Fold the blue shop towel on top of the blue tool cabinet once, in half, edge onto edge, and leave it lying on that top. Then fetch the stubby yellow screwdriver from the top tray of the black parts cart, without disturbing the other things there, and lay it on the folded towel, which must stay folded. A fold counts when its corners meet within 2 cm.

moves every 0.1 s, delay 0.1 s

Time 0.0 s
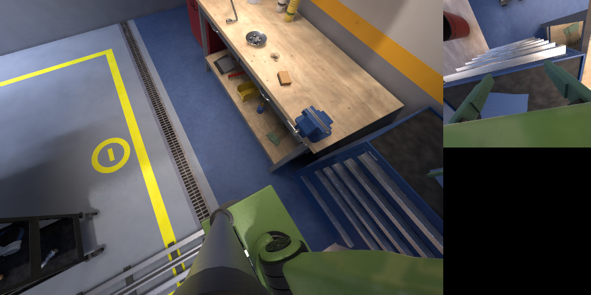C569 R690630260500600500455500590104e624476233 E563569

hold
E491496
E468485
E436469
E403453
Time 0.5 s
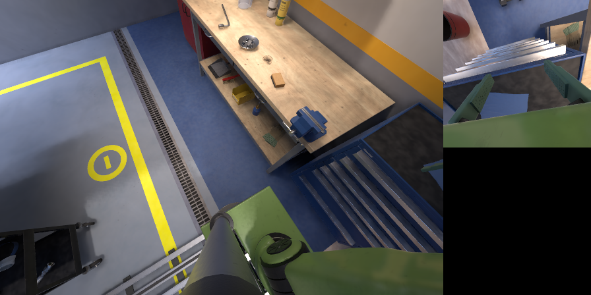C567 R688631273500600500449500586104e623476242 E559567

E379441
E367436
E370437
E386445
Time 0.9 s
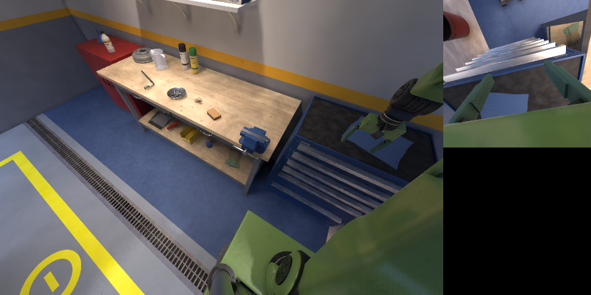C552 R644635356500600500413500549104e604481297 E529552

E415459
E450476
hold
hold
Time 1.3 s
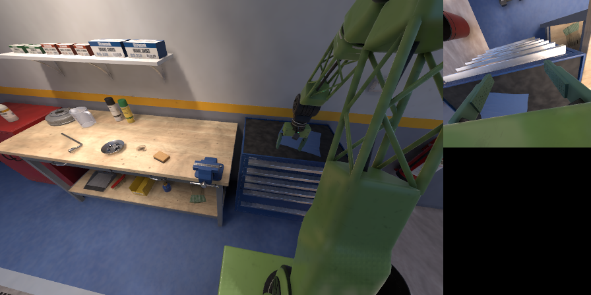C543 R591639396500600500401500516104e574485326 E509542

hold
hold
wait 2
B500500498
B500500488
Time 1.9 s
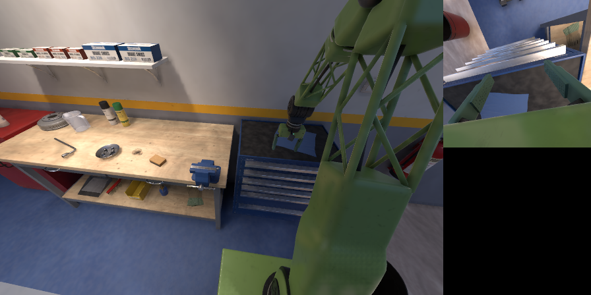C542 R588639397500600500401500514104e572485327 E508542

B500500471
B500500455
B500500445
B500500444
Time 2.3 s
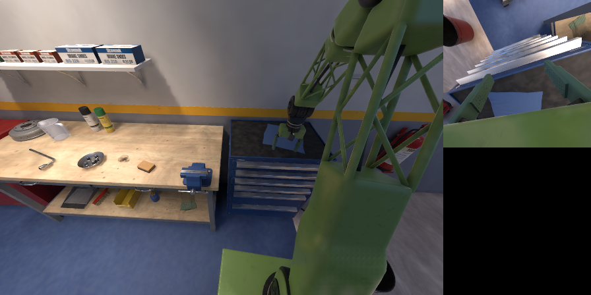C542 R588639397500600500401500514104e570485328 E508542

B500500451
B500500465
B500500483
hold
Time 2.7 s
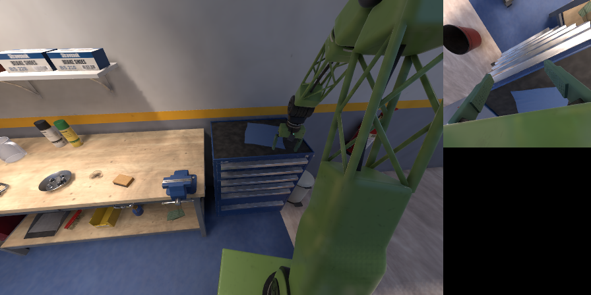C542 R588639397500600500401500514104e572485328 E508542

hold
hold
hold
R497502503500499500500
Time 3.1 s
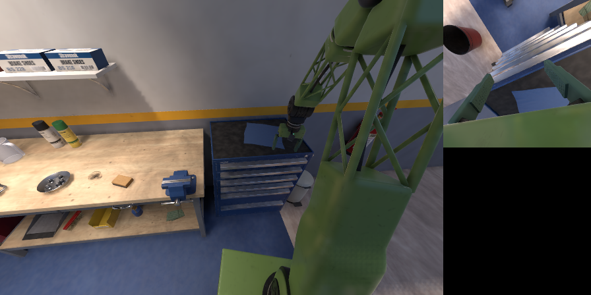C542 R588639397500600500401500514104e572485327 E508542

R494504508500497500490
R489508515500495500500
R485512520500493500480
R480515526500491500500
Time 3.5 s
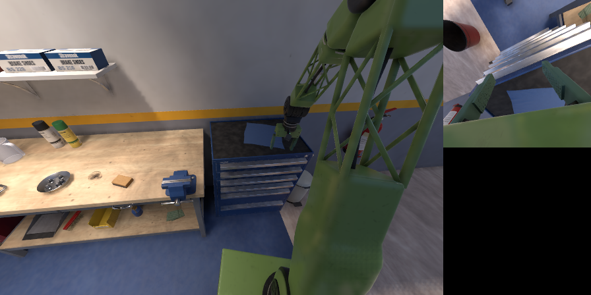C542 R584641402500600500400500508089e571486331 E508542

R477517531500489500489
R476518532500488500500
R476519532500489500485
R476519533501489500500
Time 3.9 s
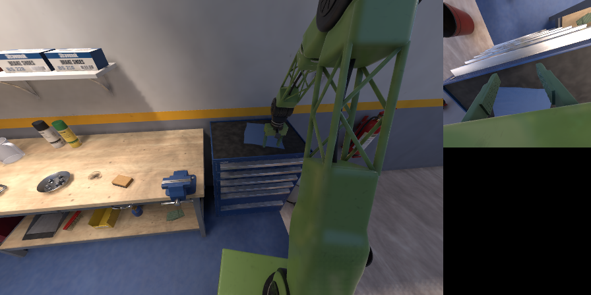C542 R574649415500600499400500491070e567493344 E508542

R475519533501488500486
R475518532500488500500
R475518532500489501486
R476519533501489501500
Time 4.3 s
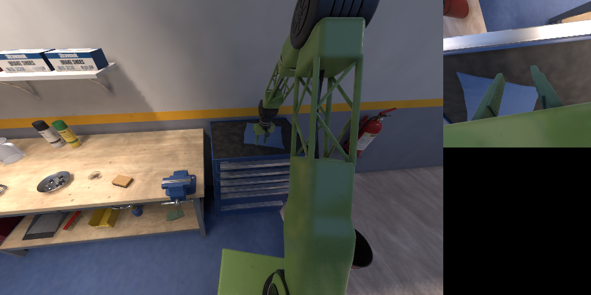C542 R563657430500600499404500474049e561502357 E508542

R476519533501488500486
R476518532501488500500
R476518531501489500489
R480516527500491500500
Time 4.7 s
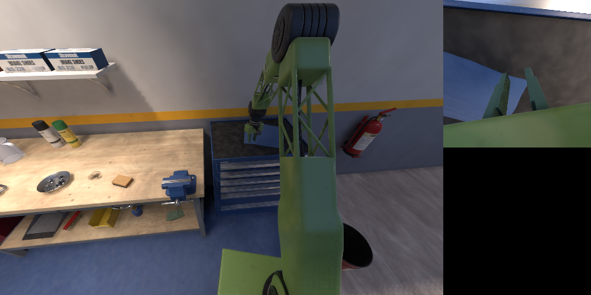C542 R553666445500600500410500457028e554512369 E508542

R483513523500492500497
R488508516501494500500
R492505509501497500500
R496502504
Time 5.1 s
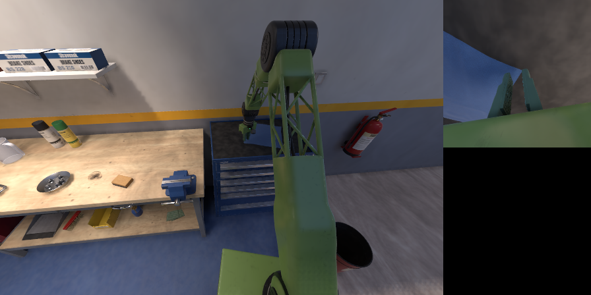C542 R546671453500600500415500447020e550520377 E508542

R500501502
hold
hold
R499502499
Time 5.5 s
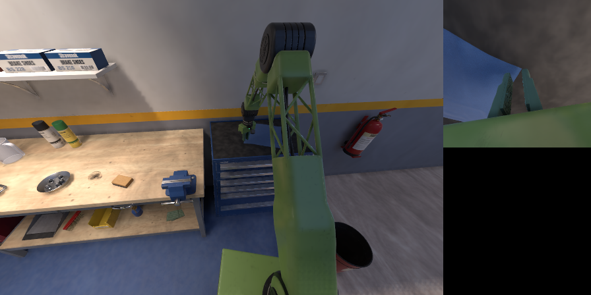C542 R545671454500600500415500447020e549521378 E508542

R499505500
R499509500501499499500
R499511500501499498500
R499509500
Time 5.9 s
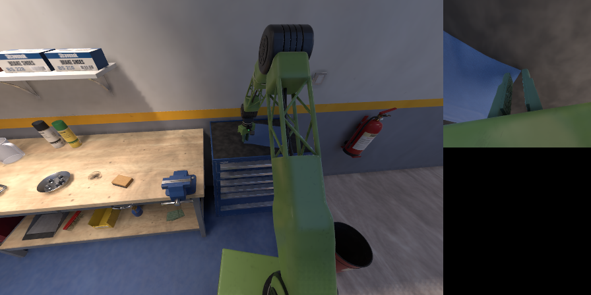C542 R545674454501600501416502446020e548522379 E508542

R499507501501500499500
R500504500
hold
hold
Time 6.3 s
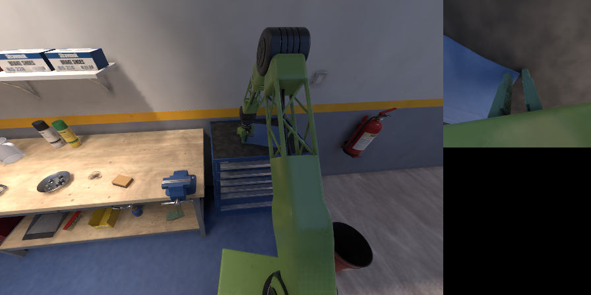C542 R545677454503600502416503446020e547524380 E508542

hold
hold
R500502500
R500504500
R500505500
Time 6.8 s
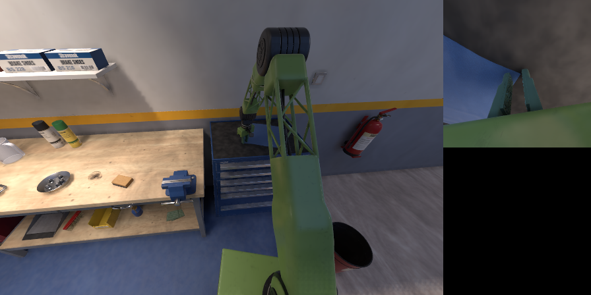C542 R545677454503600502416503446020e547524380 E508542

R500504500
R500504500
R500504500
R500500500
hold
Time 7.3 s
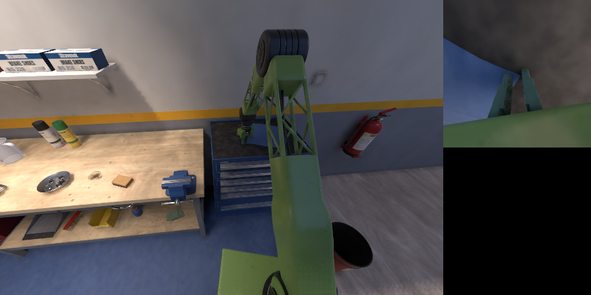C542 R545679454503600502416504446020e547525381 E508542

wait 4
R500501500
R500502500500500500495
R501502501
R501502501500500500491
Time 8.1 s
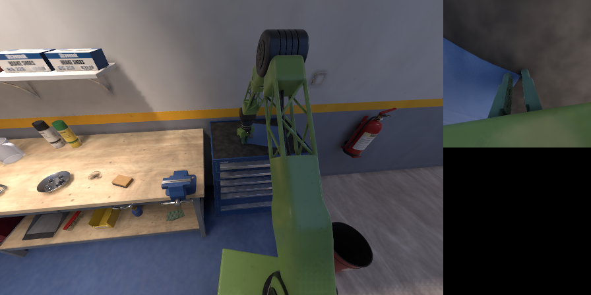C542 R545679454503600502416503446016e547525381 E508542

R501502501
R502502501500500500497
R502502501
R502502501500500500495
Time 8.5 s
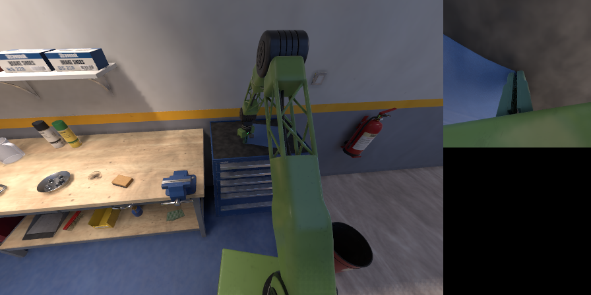C542 R546679455503600502416504446004e548525382 E508542

R502502502
hold
hold
hold
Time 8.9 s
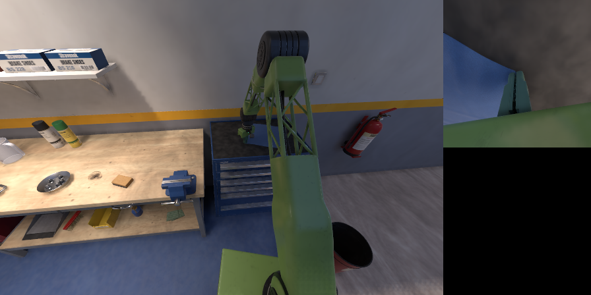C542 R546679455503600502416504446001e548526382 E508542

hold
R500500500
R501497501500501500500
R502493503499504501500
R503490505499507501500
R505490508499511501500
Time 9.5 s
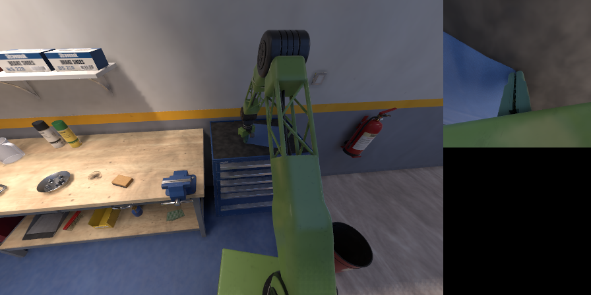C542 R547678456502600501414503449001e549525381 E508542

R507491509499515502500
R511490512500517502500
R515488512500518501500
R520486512500518501500
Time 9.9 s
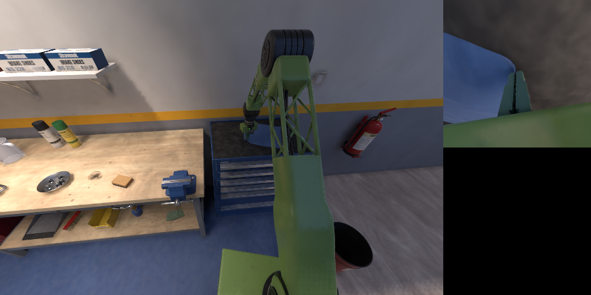C542 R550673460500600500405500468001e552525381 E508542

R524485512500517500500
R528484511500518500500
R531485508500518500500
R535487506500517500500
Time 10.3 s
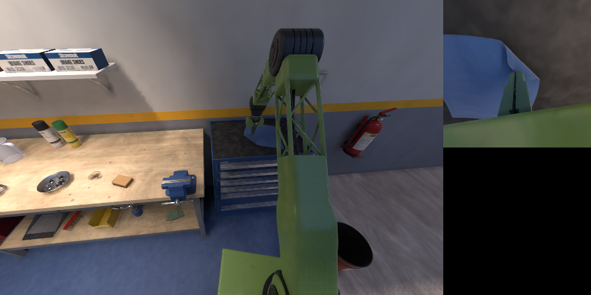C542 R560667465500600500400500495001e559524381 E508542

R536489504500518500500
R536491501500518500500
R536493496500517500500
R536495489500517500500
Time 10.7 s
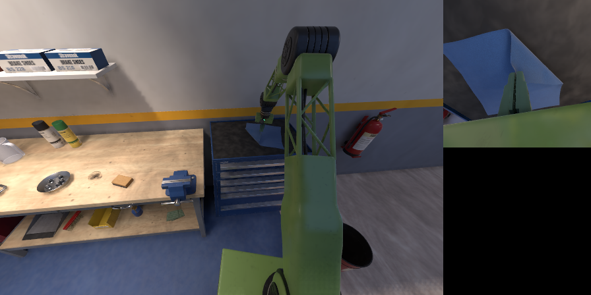C542 R576661467499600500403499522001e568523379 E508542

R534496482500517499500
R531496476500517499500
R527498471500516500500
R523501467500516500500
